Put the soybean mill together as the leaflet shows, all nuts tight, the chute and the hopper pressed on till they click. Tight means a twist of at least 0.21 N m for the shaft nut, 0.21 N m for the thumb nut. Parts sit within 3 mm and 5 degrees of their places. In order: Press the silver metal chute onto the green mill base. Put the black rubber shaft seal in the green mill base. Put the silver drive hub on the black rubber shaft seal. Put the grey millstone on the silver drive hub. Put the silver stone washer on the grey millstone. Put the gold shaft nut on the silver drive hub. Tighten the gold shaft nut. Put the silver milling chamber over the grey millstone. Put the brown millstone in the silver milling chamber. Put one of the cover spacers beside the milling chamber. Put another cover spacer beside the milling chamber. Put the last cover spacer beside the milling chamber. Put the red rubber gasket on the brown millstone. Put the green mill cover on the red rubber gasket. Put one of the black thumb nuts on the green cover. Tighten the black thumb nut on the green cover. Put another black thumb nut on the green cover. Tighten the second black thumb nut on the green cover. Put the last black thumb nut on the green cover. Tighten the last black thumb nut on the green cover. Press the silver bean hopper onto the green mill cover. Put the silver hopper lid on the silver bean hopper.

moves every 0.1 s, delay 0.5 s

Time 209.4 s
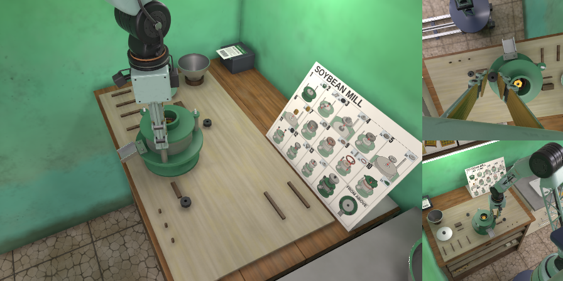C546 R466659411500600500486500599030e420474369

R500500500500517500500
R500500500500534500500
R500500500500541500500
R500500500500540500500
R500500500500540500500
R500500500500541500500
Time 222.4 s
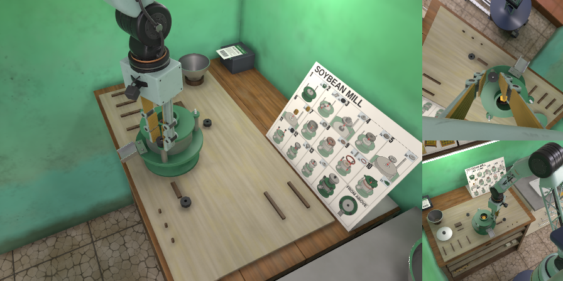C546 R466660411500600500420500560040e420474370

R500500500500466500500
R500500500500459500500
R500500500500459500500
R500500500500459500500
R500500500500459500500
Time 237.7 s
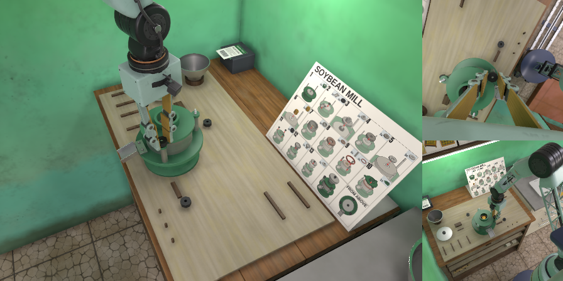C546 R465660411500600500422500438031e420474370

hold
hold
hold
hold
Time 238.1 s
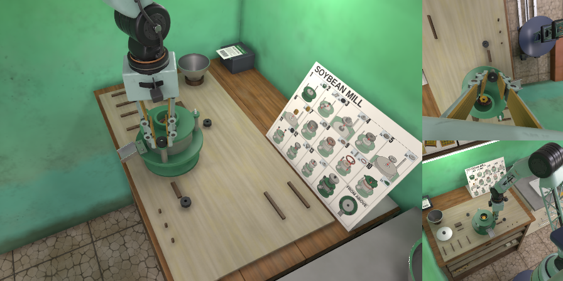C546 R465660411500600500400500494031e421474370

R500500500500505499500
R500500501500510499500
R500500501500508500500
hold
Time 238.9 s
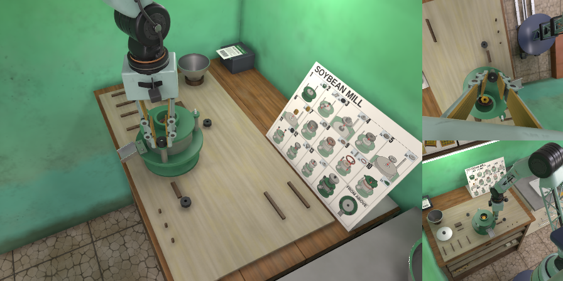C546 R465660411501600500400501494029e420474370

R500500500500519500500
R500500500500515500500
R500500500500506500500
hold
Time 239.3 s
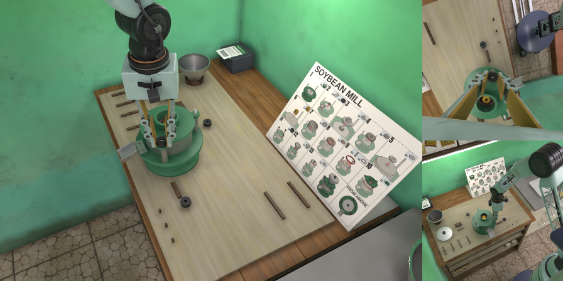C546 R465660411500600500400500496029e421474370

hold
R500500500500504500500
R500500500500507500500
R500500500500506500500
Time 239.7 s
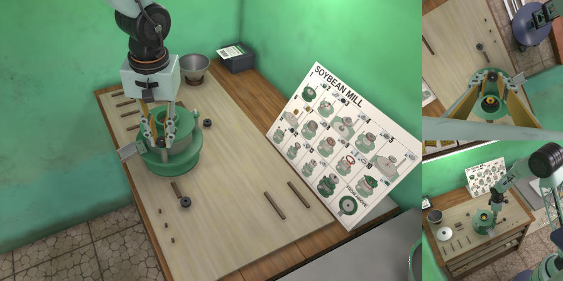C546 R466660411500600500401500514029e421474370

hold
hold
R500500500500501500514
hold
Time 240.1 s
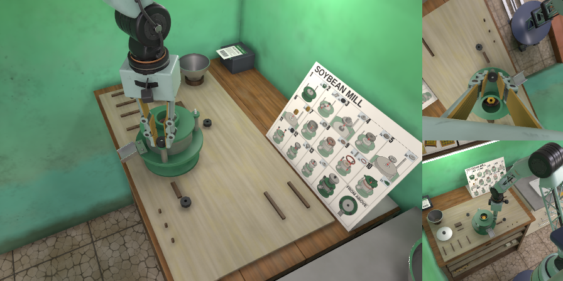C546 R466660411500600500401500516029e421474370

hold
hold
hold
hold
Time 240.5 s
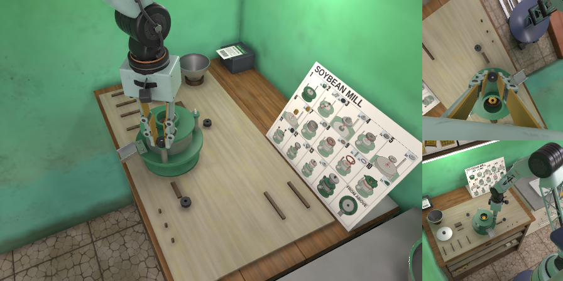C546 R466660411500600500402500521028e421474370

R501487503500495500500
R503476507500489500500
R507476513500479500500
R510488518500469500507
R513497522499464500500
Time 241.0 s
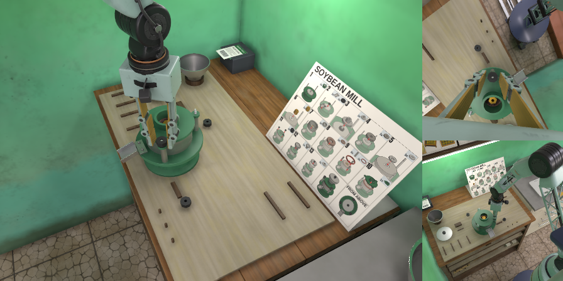C546 R466660411500600500402500521043e421474370

R512499522499463500500
R512500522500463500500
R511500522501463500500
R510500522501464499500
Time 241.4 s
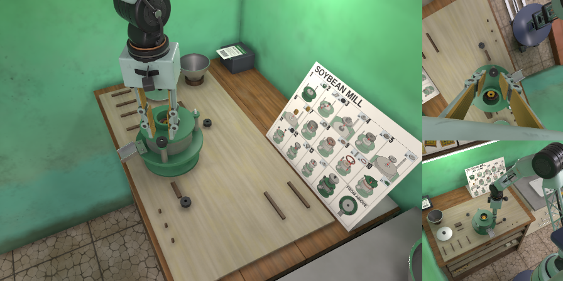C546 R467653414501600501400500505043e417471367

R511502522501464499500
R512502521501464499500
R513500521501464500500
R512500522500464500500
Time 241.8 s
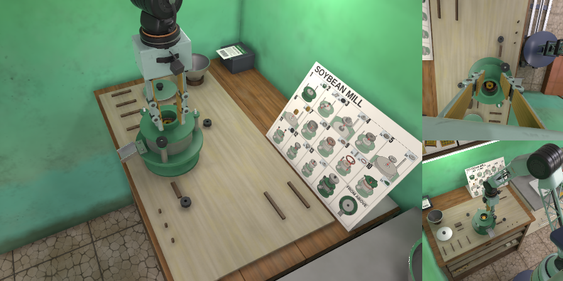C546 R472652423500600499412499453050e419475372

R512500522500464499500
R511500522501464499500
R511500522501464500500
R511501522501464500500
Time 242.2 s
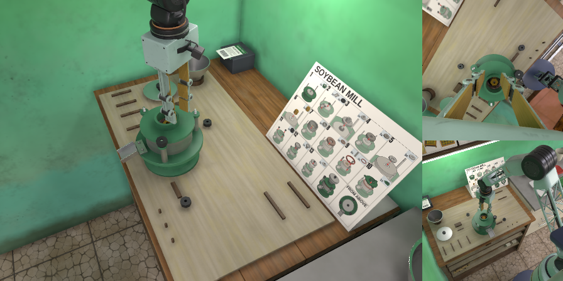C546 R476652432500600500448500414050e421478377

R510502522501464499500
R511505521501464499500
R512508522501464499500
R512514522501464500500
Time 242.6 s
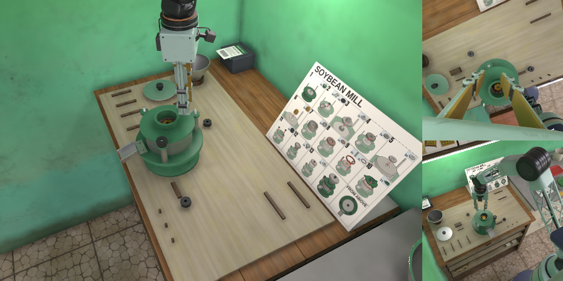C546 R481652441500600499500499400050e424483382

R511521522501464500500
R511534521501465499500
R511544520501466499500
R510549520501468499500
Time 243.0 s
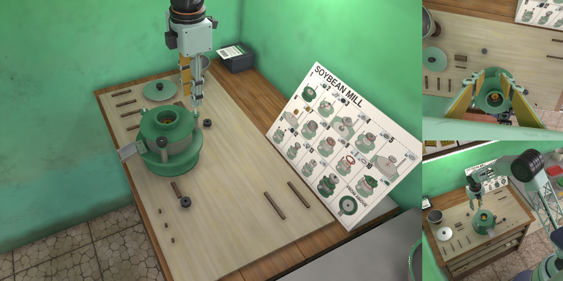C546 R486653450500600499551499414050e427488388

R509548519501470499500
R507541516502475499500
R506533513502480498500
R505523508502486498500
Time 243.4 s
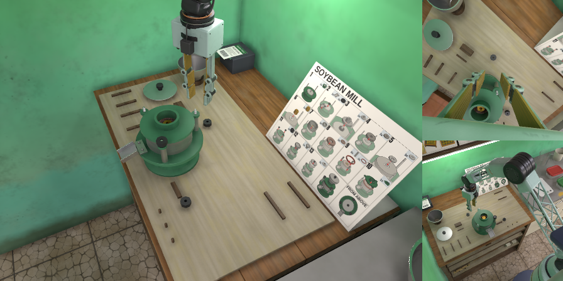C546 R491661459500600499588500452050e432498396

R503515506502491499500
R502507502
hold
hold
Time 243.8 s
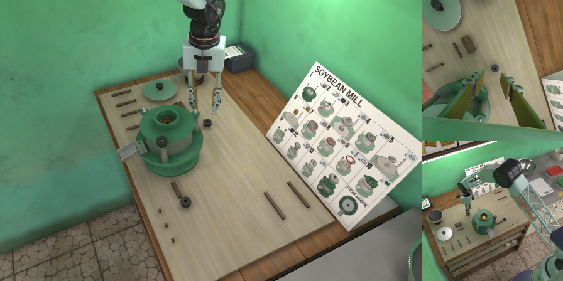C546 R495681467499600498600501494050e440513406

hold
R501511499500499499500
R501521499500497500500
R501523499
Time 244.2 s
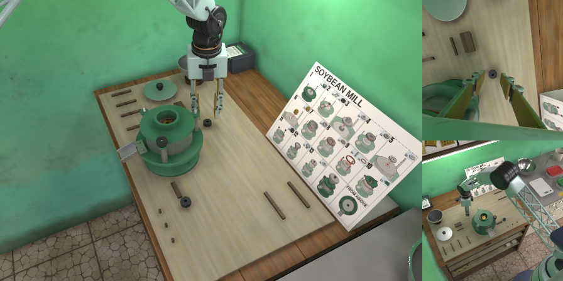C546 R496688470500600499600500509050e442519409

R501515499
R500506499
hold
R500501500500500499500
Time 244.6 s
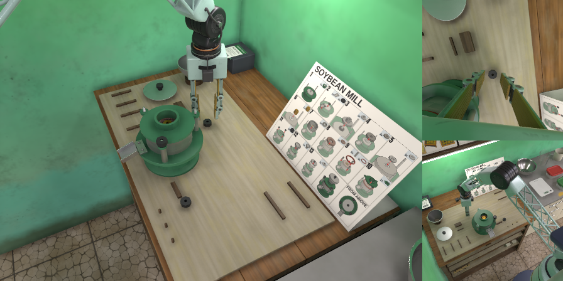C546 R496689470501600500600499509050e442519409

R499499500500500499465
hold
hold
hold
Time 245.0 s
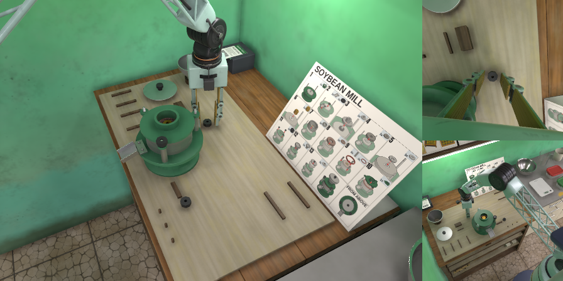C546 R496696469500600500599500511050e444523411

hold
hold
hold
hold
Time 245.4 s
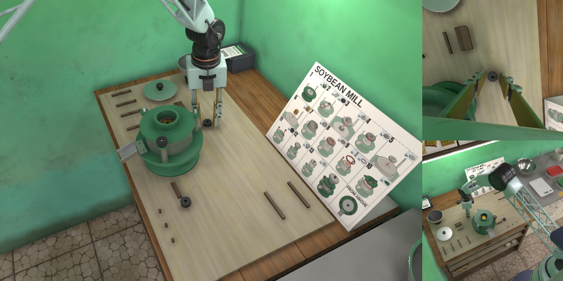C546 R496696469501600500599499511031e444523411

R500484498500496500500
R500466495500490500500
R498451489500482500500
R496449485499476501500
R493447483498471501500
R491445482498469501500
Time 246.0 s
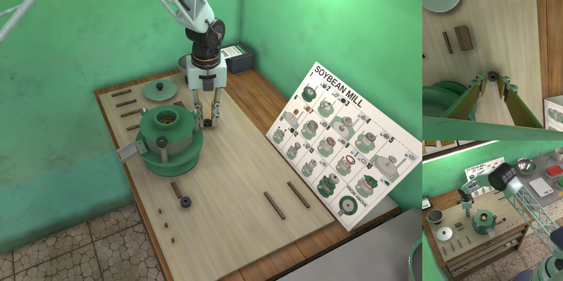C546 R496696469501600500599499512028e444523411

R491447481498469501500
R492450480498468502500
R493460479498465502500
R493473478498463501500
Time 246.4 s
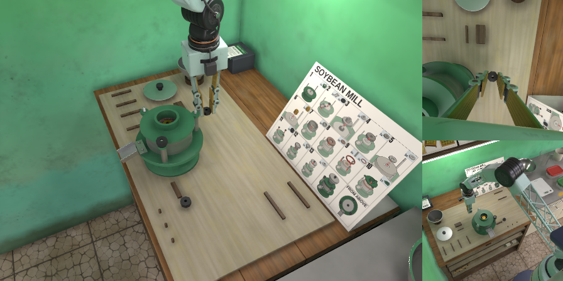C546 R495676465502600501592498539028e439510403

R494489478498463501500
R493498478498464501500
R494504481499469501500
R494505485499475500500
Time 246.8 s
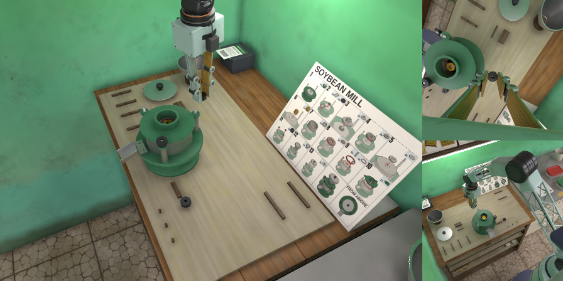C546 R492654457502600501564498577028e431494392

R496506490499484500500
R498508494499491500500
R499506498
hold
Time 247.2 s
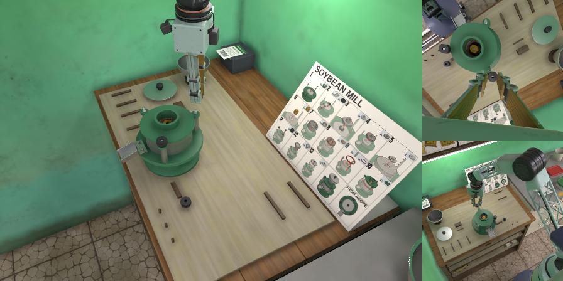C546 R489650447501600501516499599028e427486385

hold
hold
hold
R501502500
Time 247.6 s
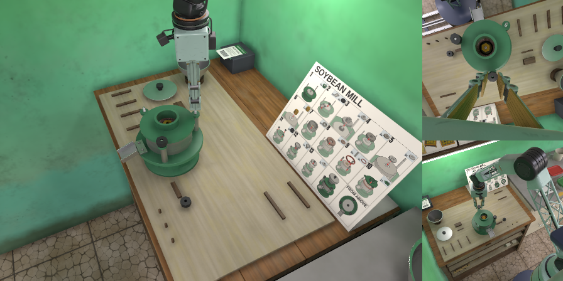C546 R488653443501600500494500600028e427486383

R502504501
R501505501
R500505500
R500505500500499500500
R500506500
R500506500
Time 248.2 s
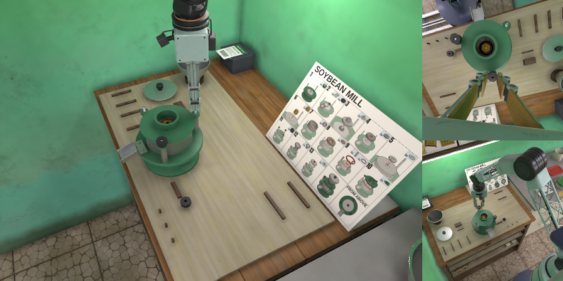C546 R488653444501600500494500600028e428486384

R500506500
R500506500
R500505500
R500500500500500500500
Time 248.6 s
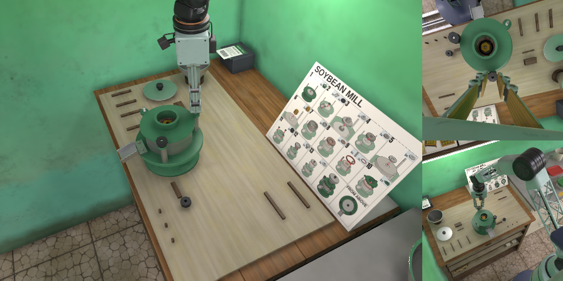C546 R488656444501600500494500600028e429487385

hold
hold
hold
hold
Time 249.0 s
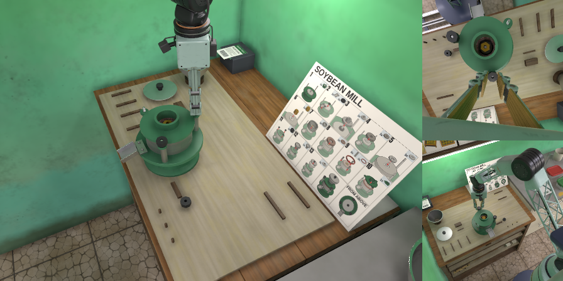C546 R488658444500600500493500600029e430489386

hold
hold
R500500500500501500500
R500500499
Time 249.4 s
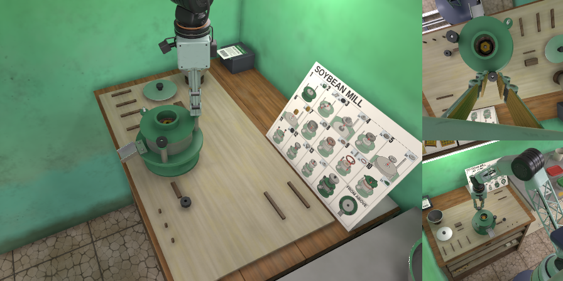C546 R488658444500600500493500600028e430489386

R500501499
R500502500
R500504500
R500506500
R500500500
hold
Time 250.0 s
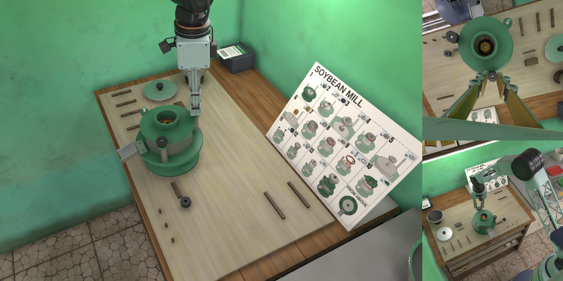C546 R488658444500600500494500600028e430489385

hold
hold
hold
hold
R500500499500517500500
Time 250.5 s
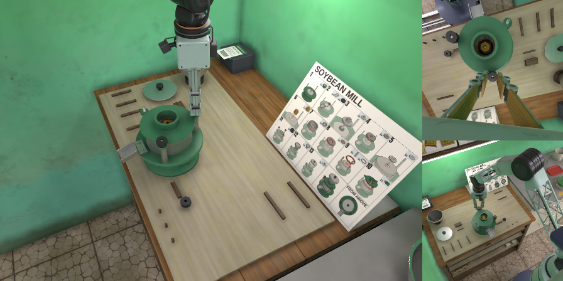C546 R488658444500600500494500600028e430489386

R500500499500534499500
R500500499500541500500
R500500500500541500500
R500500500500541500500
R500500500500541500500
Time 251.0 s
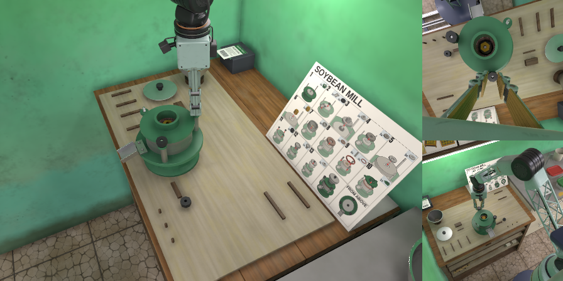C546 R488658444500600500496500600028e430489386

R500500500500541500500
R500500500500541500500
R500500500500541500500
R500500500500541500500
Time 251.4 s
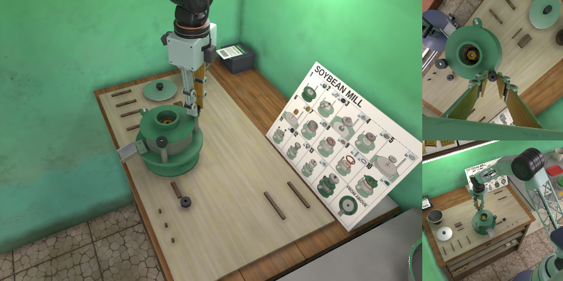C546 R488658444500600500554500584028e430489385

R500500500500541500500
R500500501500541500500
R500500501500542500500
R500500501501541500500
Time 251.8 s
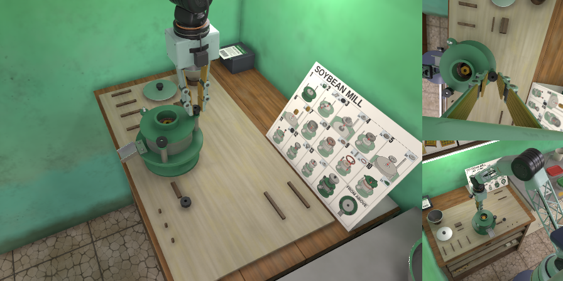C546 R488658443500600500592500539028e430489386

R501500501501541500500
R501500501500541500500
R501500501500542500500
R501500501501542500500
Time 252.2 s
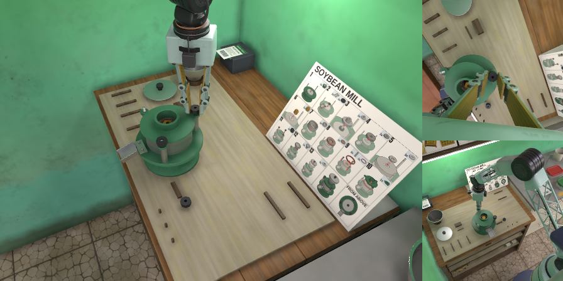C546 R488658443500600499598500479028e430489386

R501500501501541500500
R501500501500541499500
R501500501500541499500
R501501501500541500500
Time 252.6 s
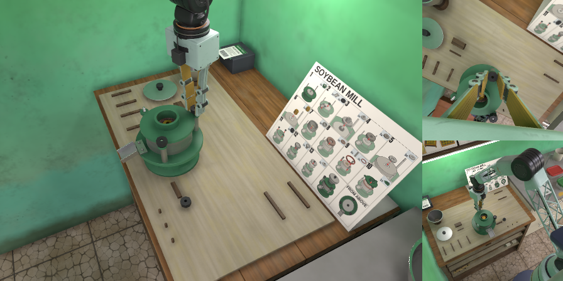C546 R487658444500600499568500427028e430489386

R501501501500541500500
R501501501500541499500
R501501500500541499500
R501501500500541500500
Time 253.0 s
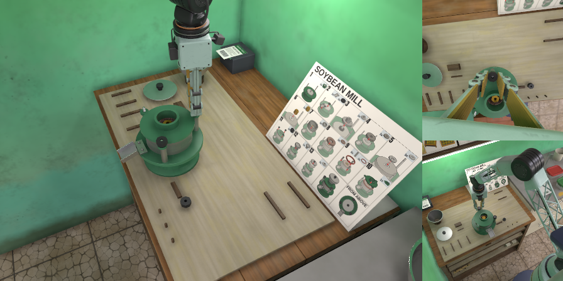C546 R487658444500600500513500401028e430489386

R501501500500542500500
R501500500500541499500
R501500500500541499500
R501500500500541500500
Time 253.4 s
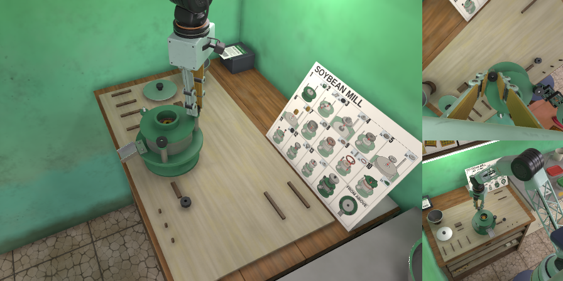C546 R487658444500600500454500411028e430489386

R501500500500541500500
R501501500500541499500
R501501500500541499500
R501501500500541500500
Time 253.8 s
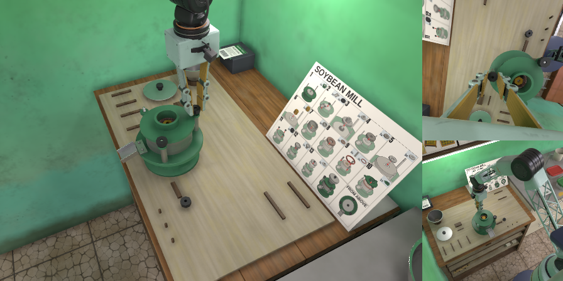C546 R487658444500600500412500453028e430489386

R501501500500540500515
R501501500500527499511
R501501500500512499500
hold
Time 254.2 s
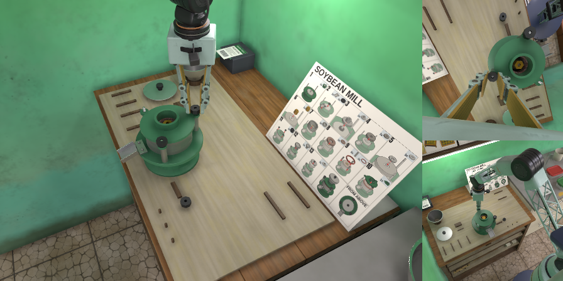C546 R488658444500600500401500512028e430489386

hold
hold
hold
hold
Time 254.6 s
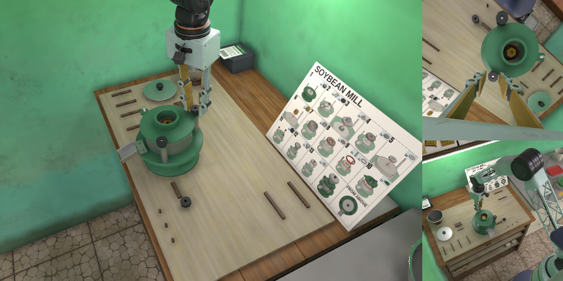C546 R488659444500600500418500557043e430489386

R500500500500483500500
R500500500500466500500
R500500500500459500500
R500500500500458500500
R500499500500458500500
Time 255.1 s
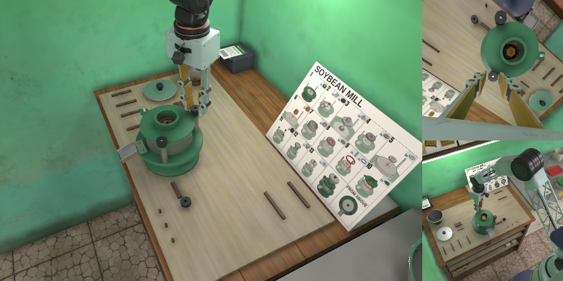C546 R488659444501600500418501557040e430489386

R499499499500458500500
R499500499500459500500
R500501500500460500500
R501501500499460500500
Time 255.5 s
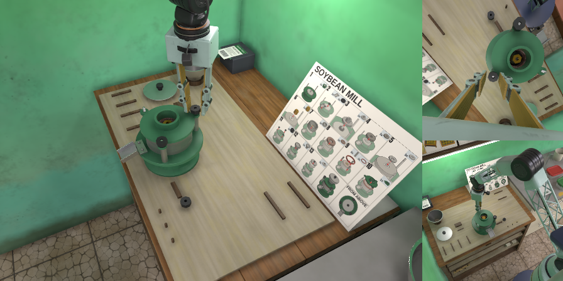C546 R488659444501600500402501521040e430489386

R500500500499459500500
R500500500500459500500
R500500500500459500500
R500500500500458500500
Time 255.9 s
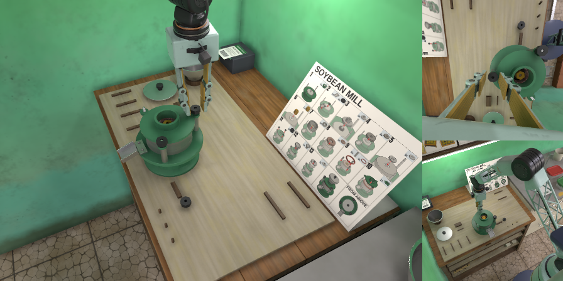C546 R488658444501600501408501461040e430489386

R499500500500458500500
R500500500500459500500
R500500500499460500500
R500500500499460500500
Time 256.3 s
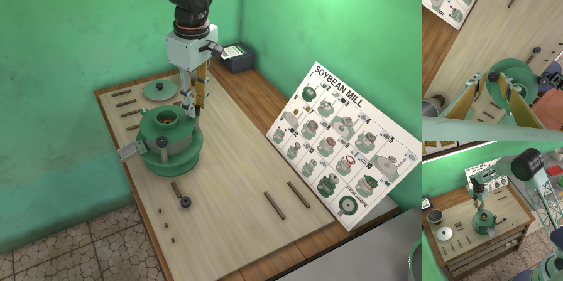C546 R488659444500600500447500415040e430489386

R500500500500459500500
R500500500500459500500
R500500500500459500500
R500500500500460500500
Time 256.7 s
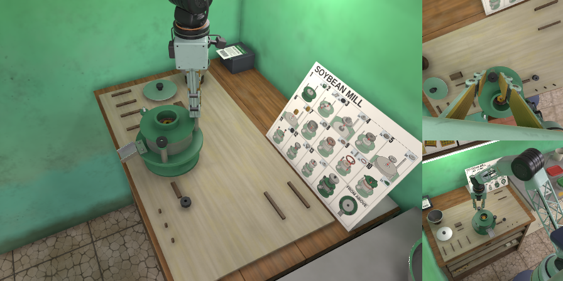C546 R488659444500600501506500400040e430489386

R500500499500460500500
R500500500500459500500
R500500500500459500500
R500500500500460500500
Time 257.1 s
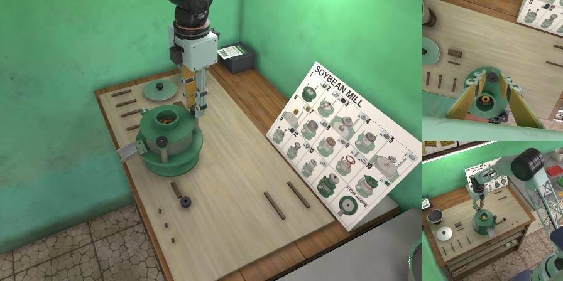C546 R488659444500600500561500421040e430489386

R500500500500460500500
R500500500500459500500
R500500500500459500500
R500500500500459500500
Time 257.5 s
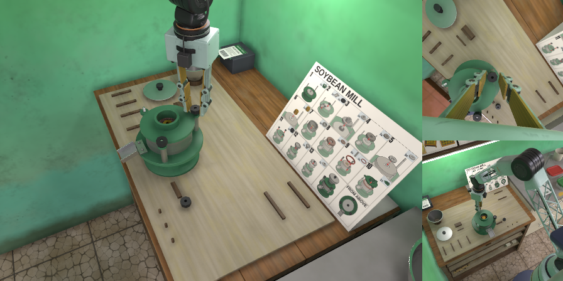C546 R488659444500600500595500469040e430489386

R500500500500459500500
R500500500500459499500
R500500500500459499500
R500500500500459500500
